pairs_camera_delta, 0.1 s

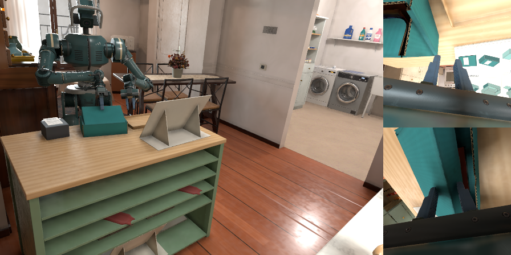R -552 -116 1651, 11 99 -7, -43 11 89, 37. L -383 -125 1698, 14 94 -32, 98 -8 17, 26. Base. Camera 663, 10 -93 -36

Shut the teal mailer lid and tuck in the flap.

R: position x=-5 y=+9 z=+11 rotation rx=+4.7 ry=-0.3 rz=+2.2 grip=+17 | L: position x=+1 y=+3 z=-11 rotation rx=+5.9 ry=+20.0 rz=+1.7 | base forward=+0 left=+0 turn_left=+0.0
